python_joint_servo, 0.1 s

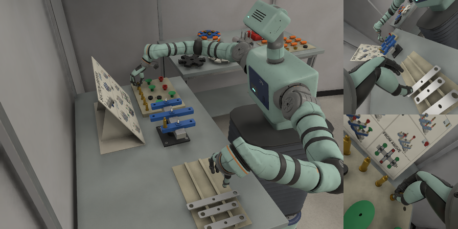R joints 57 73 -35 84 91 -72 35, 628 -393 32, 0 0 -100, 99 12 0, 2, tips 15 31 104, 17 42 104, 3 49 106. L joints 35 85 3 89 165 -124 -20, 439 420 144, 0 0 -100, -13 99 0, 44, tips 13 -11 105, 17 -67 106, 3 -68 105. Torso joints 178. Base. Camera 656 911 750, -13 -80 -58, -98 18 -3
right.servo_j([0.999, 1.267, -0.602, 1.464, 1.596, -1.256, 0.606])
right.gripper.move(0.002)
right.move_thumb(0.015, 0.031, 0.104)
right.move_index(0.017, 0.042, 0.104)
right.move_middle(0.003, 0.049, 0.106)
left.servo_j([0.606, 1.489, 0.050, 1.548, 2.872, -2.161, -0.353])
left.gripper.move(0.044)
left.move_thumb(0.013, -0.011, 0.105)
left.move_index(0.017, -0.067, 0.106)
left.move_middle(0.003, -0.068, 0.105)
torso.move(0.178)
base.move(0.000, 0.000, 0.000)

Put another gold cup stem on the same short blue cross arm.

right.gripper.move(0.005)
right.move_thumb(0.015, 0.030, 0.104)
right.move_index(0.017, 0.045, 0.104)
right.move_middle(0.003, 0.050, 0.106)
